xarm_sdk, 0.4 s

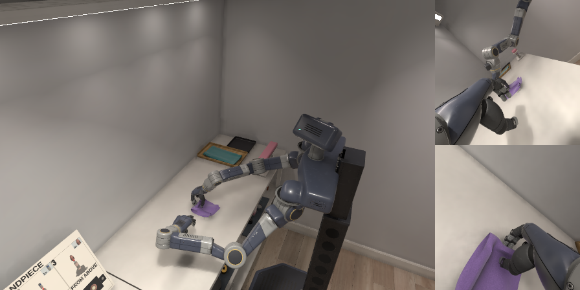R 599 56 16, -8 1 -100, 99 -7 -8, 22, tips 15 28 124, 24 65 125, 6 66 125, -10 40 65, -21 39 59. L 518 303 86, 9 -47 -88, 5 88 -46, 44, tips 15 -17 124, 24 -76 125, 6 -76 126, -10 -40 66, -21 -39 60. Base. Camera -29 1184 1179, 36 -78 -51, -90 -43 2
right.set_servo_cartesian([598.5, 55.6, 16.0, -175.2, -0.2, 85.7])
right.set_gripper_position(199)
right.move_thumb(15.4, 28.0, 124.4)
right.move_index(23.5, 65.0, 125.3)
right.move_middle(6.2, 65.9, 125.4)
right.move_ring(-9.8, 40.1, 65.2)
right.move_little(-21.3, 39.3, 59.0)
left.set_servo_cartesian([517.6, 302.6, 86.4, -152.1, 5.8, -179.9])
left.set_gripper_position(389)
left.move_thumb(15.1, -17.0, 124.4)
left.move_index(23.9, -75.9, 125.2)
left.move_middle(6.4, -75.9, 125.6)
left.move_ring(-9.9, -40.0, 66.4)
left.move_little(-20.9, -38.8, 60.0)
base.move(0.0, 0.0, 0.0)

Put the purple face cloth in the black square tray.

right.set_servo_cartesian([598.0, 57.0, 14.1, -175.1, -0.2, 85.7])
right.set_gripper_position(109)
right.move_thumb(15.3, 33.4, 124.4)
right.move_index(23.7, 59.9, 125.3)
right.move_middle(6.2, 61.0, 125.3)
right.move_ring(-9.9, 40.4, 65.7)
right.move_little(-21.3, 39.3, 59.4)
left.set_servo_cartesian([518.0, 302.7, 86.1, -152.1, 5.8, -179.9])
left.move_thumb(15.3, -17.0, 124.4)
left.move_index(23.9, -76.0, 125.1)
left.move_middle(6.4, -76.0, 125.5)
left.move_little(-21.2, -39.2, 59.7)
base.move(-0.1, 0.1, 0.0)
